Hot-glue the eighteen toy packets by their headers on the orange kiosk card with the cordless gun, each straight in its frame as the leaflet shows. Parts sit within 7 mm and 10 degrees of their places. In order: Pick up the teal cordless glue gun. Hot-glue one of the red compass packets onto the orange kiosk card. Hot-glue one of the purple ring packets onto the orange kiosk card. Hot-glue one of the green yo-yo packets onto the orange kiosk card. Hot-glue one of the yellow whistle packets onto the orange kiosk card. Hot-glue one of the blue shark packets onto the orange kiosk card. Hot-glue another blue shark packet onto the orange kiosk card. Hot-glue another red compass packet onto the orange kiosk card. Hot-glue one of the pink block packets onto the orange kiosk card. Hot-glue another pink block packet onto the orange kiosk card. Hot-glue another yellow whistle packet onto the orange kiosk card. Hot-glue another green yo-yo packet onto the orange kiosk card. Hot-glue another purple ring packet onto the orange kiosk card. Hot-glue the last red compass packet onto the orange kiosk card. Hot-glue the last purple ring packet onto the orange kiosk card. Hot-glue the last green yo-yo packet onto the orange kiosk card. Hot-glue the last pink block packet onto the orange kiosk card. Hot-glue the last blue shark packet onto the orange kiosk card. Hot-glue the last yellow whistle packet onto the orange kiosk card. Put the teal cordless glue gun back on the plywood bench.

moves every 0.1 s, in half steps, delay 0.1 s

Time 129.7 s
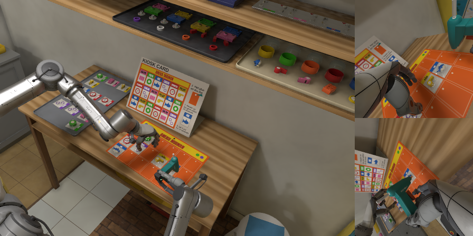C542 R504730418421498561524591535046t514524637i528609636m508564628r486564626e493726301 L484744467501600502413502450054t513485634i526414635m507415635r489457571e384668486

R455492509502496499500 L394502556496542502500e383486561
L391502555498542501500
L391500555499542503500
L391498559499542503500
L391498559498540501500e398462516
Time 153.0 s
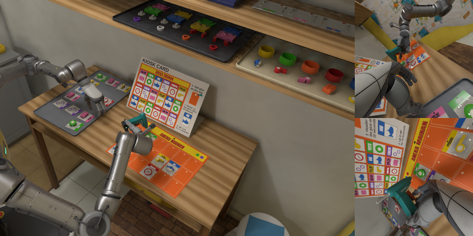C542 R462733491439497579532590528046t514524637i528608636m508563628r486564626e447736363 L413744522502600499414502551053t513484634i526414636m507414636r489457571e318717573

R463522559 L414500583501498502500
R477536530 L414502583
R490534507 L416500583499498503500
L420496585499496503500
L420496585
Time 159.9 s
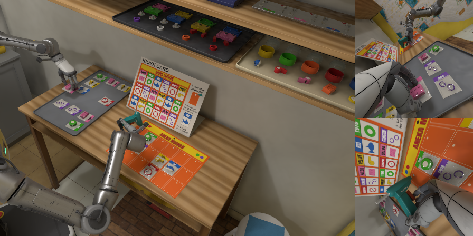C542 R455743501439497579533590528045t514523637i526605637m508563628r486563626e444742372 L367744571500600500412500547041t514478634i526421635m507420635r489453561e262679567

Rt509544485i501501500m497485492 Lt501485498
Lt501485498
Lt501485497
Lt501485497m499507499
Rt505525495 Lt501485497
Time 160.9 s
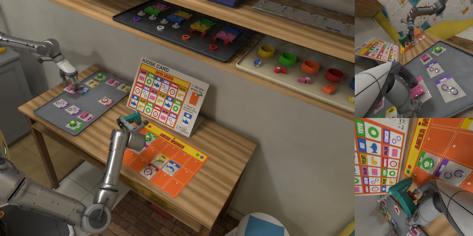C542 R455739501439497579533590528045t514525637i528610636m504563628r486564626e445741372 L371744569500600500410500543041t514478634i526421635m507420636r489453561e264681568

R536472428 L594494437501464497500t500485497
R540488419 L601494433501460497500t500485497
R543498416 L602496431501458497500t500485497
R544500418 L602496431501458497500t500485497
R544500418 L603496433501458497500t500485497
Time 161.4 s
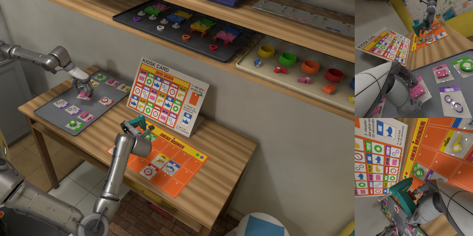C542 R463733484439497579533590528045t514526637i528610636m504563629r486564627e446736359 L394744554499600499401499512041t514478634i526421635m507420636r489453561e282701574

R542498418 L604494432502460499500t500485497
R540498419 L603496428502460499500t500485497
R539498422 L600496427504460498500t500485497
R532496435 L600498432502458499500t500485497
R522494451 L600500436502458499500t500485497
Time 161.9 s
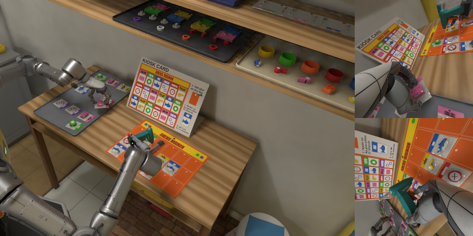C542 R474734464439497579533590528045t514526637i528610636m504563629r486565627e443732345 L420743537500600500403500477041t514478634i526421635m507420636r489453561e320719572

R512496474 L601500438502458499500t500485497
L601500438502460499500t500485497
R497498499 L603498437501460497500t500485497
L604498436502458499500t500485497
L604500434502458499500t500485497
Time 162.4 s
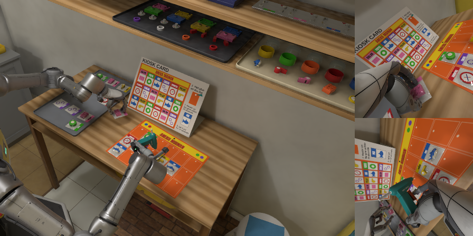C542 R478733457439497579532590529045t514526637i528610636m504563629r486565627e443731342 L446743521500600499417499444041t514478634i526421635m507420636r489453561e356724555

L601506433502460499500t500485497m500507498e612482399
L588524440501464497500t500485497e590488403
L570542453503470496500t500485497
L540558473501482497500t500485497
L513558491501492497500t500485497
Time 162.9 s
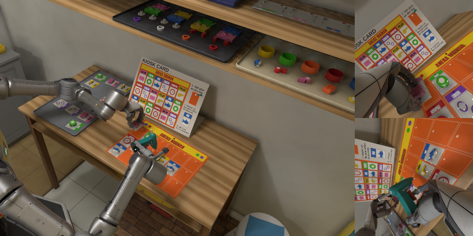C542 R478733457439497579532590529045t514526637i528610636m504563629r486565627e443731342 L470748505499600500440500420041t514478634i526421635m507420635r489453561e381721531

L498540501t500485497
Lt500485497
Lt500485497
Lt500485497
Lt499485497
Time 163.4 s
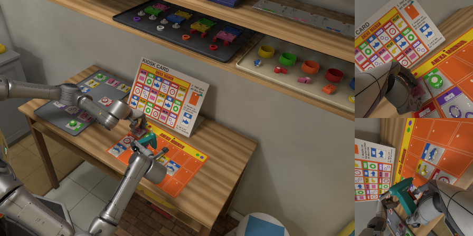C542 R477733457439497579532590529045t514526637i528610636m504563629r486565627e443731342 L472756504500600500443501418041t514478634i526421635m507420635r489453561e382725528

Lt499485497
R496496502 L496498502t499485497
R496496504 L496498504t499485497
Lt499485497
R496498502 Lt499485497
Lt499485497
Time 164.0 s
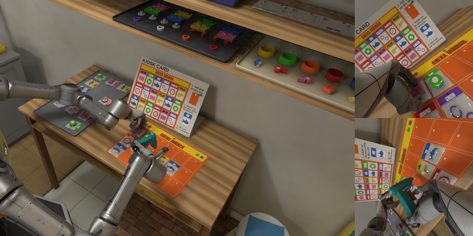C542 R477733458439497579532590529045t514526637i528610636m504563629r486565627e443731342 L472756505500600500443501418041t514478634i526421635m507420635r489453561e381725528

Lt499485497
L496502502t499485497
L495508507t499485497
L493512508t499485497
L494512505500498500500t499485497
L496510502t499485497
L498506501t499485497i499507499
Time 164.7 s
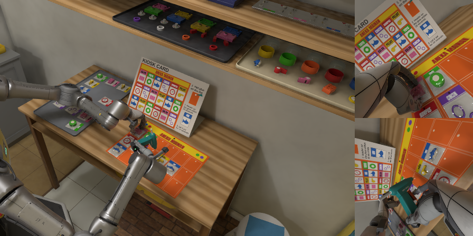C542 R477733458439497579532590529045t514526637i528610636m504563629r486565627e443731342 L471758506500600500443501418041t514478634i526421635m507420635r489453561e380727528

L498504501t499485497
L496500502t499485497
Lt499485497
Lt499485497
Lt499485497
Lt499493499i500504499m500503499
L496502502t500501500i500501500m500501500
Li500499500m500499500
hold
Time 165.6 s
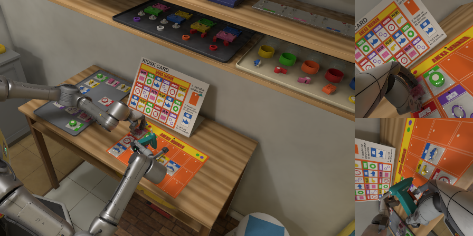C542 R477733457439497579532590529045t514526637i528610636m504563629r486565627e443731342 L471760506500600500443501418043t514479634i526420635m507420635r489453561e380727528

L496498500t500500499i500498500m500499500
Lt500501500m500498500
R492496506 L497486499t499505500i500495500m500495500
R483496520 L497472499t499504500m500495500r500502505
R474502533 L491450500500502500500m500497500r500503507e507474510
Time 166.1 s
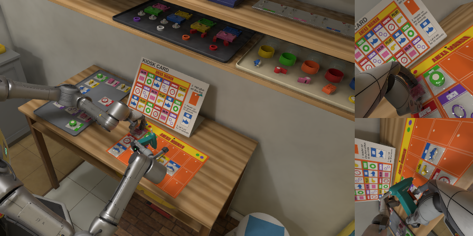C542 R477733458439497579532590529045t514526637i528610636m504563629r486565627e443731342 L471759506500600500443500418048t513482634i526417636m507417636r489453561e380727528

R469510540 L482432505500506500500r500503507e504466521
R472520534 L460430514500514500500r500501506
R480526519 L429448524500526500500
R490524507 L409472537500536500500
L404488546499540503500r500500501
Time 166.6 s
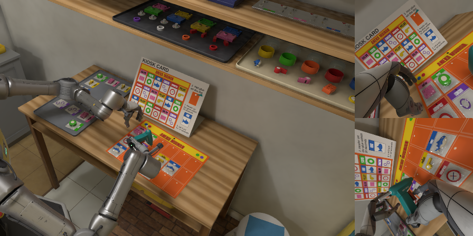C542 R472737465438497579532590529045t514526637i528610636m504563629r486565627e442735346 L463745508501600501436501423054t513484634i526414636m507414636r489457570e376723537

L410498552499540503500e403508583
L415500558499538503500e397500579
R497498499 L420500567498538501500e388496576
L423500575498540501500e383490570
L430500583498540501500
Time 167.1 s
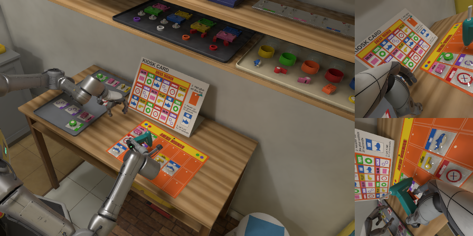C542 R472739466439497579532590529045t514526637i528610636m504563629r486565627e442735346 L442744522501600501414501450054t513484634i526414636m507414636r489457571e351724558

L437498588498540501500
L442496594498538501500
L448496600500538500500
L455496606500536500500
L462496611500534500500
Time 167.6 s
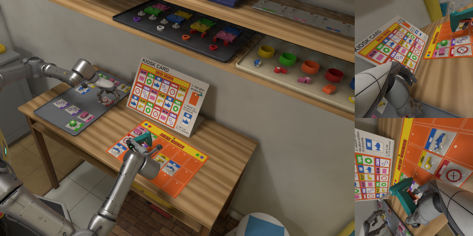C542 R471739466439497579533590529045t514526637i528610636m504563629r486565627e442735346 L427744545500600500402500482054t513484634i526414636m507414636r489457571e322718572

L468496615500532500500
L474498614500532500500
L478498612499530498500
L483496612499530498500
L486496610500528500500
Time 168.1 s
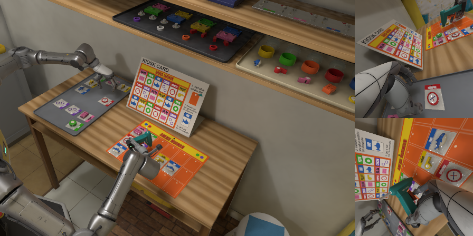C542 R471739466439497579533590528045t514526637i528610636m504563629r486565627e442735346 L420744574500600500401500512054t513484634i526414636m507414636r489457571e308708576

L488496609501528502500
L490500608503526501500
L494504608502524499500
L498512593502522499500
L500522567503516501500
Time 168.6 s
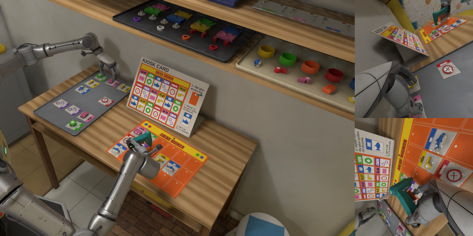C542 R471739466439497579533590528045t514526637i528610636m504563629r486565627e442735346 L418744602501600499406501535054t513484634i526414636m507414636r489457571e317704576

L499524538503508501500
hold
L496500502
L497498499503500501500
L499498498
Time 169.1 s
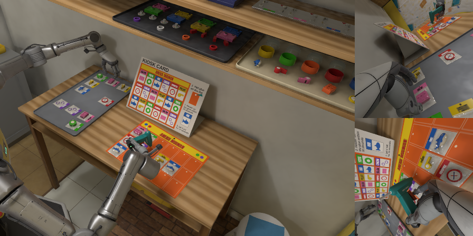C542 R471739466439497579533590528045t514526637i528610636m504563629r486565627e442735346 L418748612501600499409501542054t513484634i526414636m507414636r489457571e326704574

R499498498
hold
L498498496
R498496496 L499498494
R500496496 L499496494
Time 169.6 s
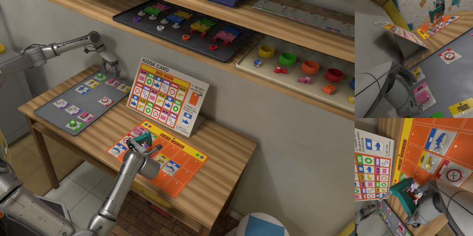C542 R471739466439497579533590528045t514526637i528610636m504563629r486565627e442735346 L418748612500600500409500542054t513484634i526414636m507414636r489457571e326704574

hold
hold
hold
R499506498502502495500 L498524501
R500514496503502492500 L498548505500502500500
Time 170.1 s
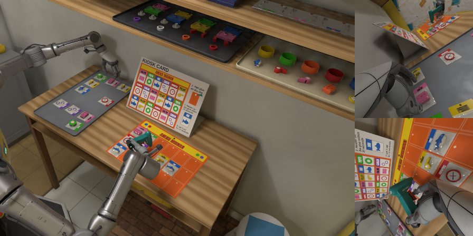C542 R472739465439497579533590529045t514526637i528610636m504563629r486565627e442735345 L418748612500600500409500542054t513484634i526414636m507414636r489457571e326704574

R500516496505502493500 L497556504
R499510498504502494500 L496542502
L496524497
R497500499
R499498498502500499500
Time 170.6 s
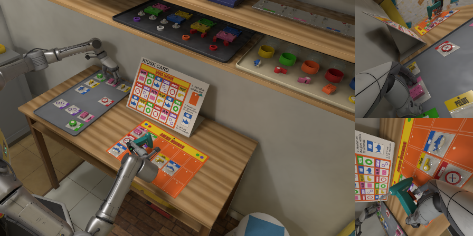C542 R472742465440499580538588530045t514526637i528610636m504563629r486565627e440737344 L418759613500600499410500543054t513484634i526414636m507414636r489457571e328709573

hold
hold
Rt504519495i497505498
Rt504520495i498497501
Rt504523494i499480504
Rt506531493i503479504
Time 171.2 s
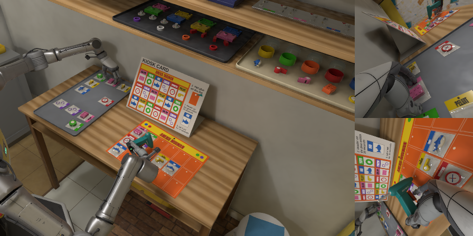C542 R472742465440499580538588530047t514523637i526610636m504561628r486562626e440738344 L418759613500600500410500543054t513484634i526414636m507414636r489457571e328709573

Rt507540490i502479503
Ri500479500
Ri499479499m501488493
Rt507540490i499479499
Ri498480497
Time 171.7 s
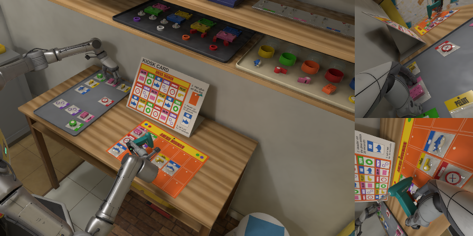C542 R472742465440499580538588530032t514523637i528581640m504561628r486562626e440738344 L418759613500600500410500543054t513484634i526414636m507414636r489457571e328709573

hold
Rt504524495
Rt506532493i498486498
Rt507538490i498487498 Lt500498500i500502500m500502500
Rt508544488i498490498 L499498498t501495501i500505500m500506500
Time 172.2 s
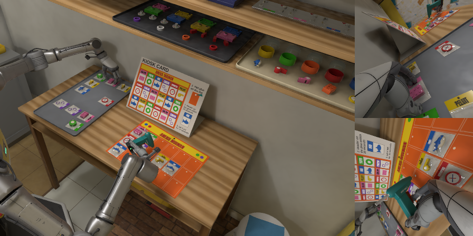C542 R472742465440499580538588530031t513520637i529574639m505558627r487561625e440738344 L418759613500600500410500543054t513484634i526414636m507414636r489457571e328709573

Lt501492501i500509500
Rt508544488 L500498500t501496500i500505500m500505500
L498494501t500500499i500506500m500506500
L497484499t500496499i499502499m500502499
L499472498t501489498i499504499m499503498r500500498
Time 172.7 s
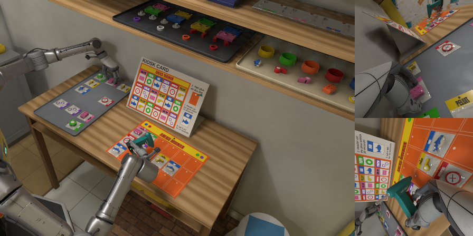C542 R472742465440499580538588530030t513521637i529575639m505559627r487561626e440738344 L418759613500600500410500543044t513481634i526421636m507420636r489457571e328709573

L499452498t502482497i499504499m499504498r500500497
L501438497t501484497i500506499r500500497
L499436498t501485498i500507499m500506499r500500497e509466504
L498448496t501486498i499508499r500500497e506468504
L496468497t501486498r500500497e507482501
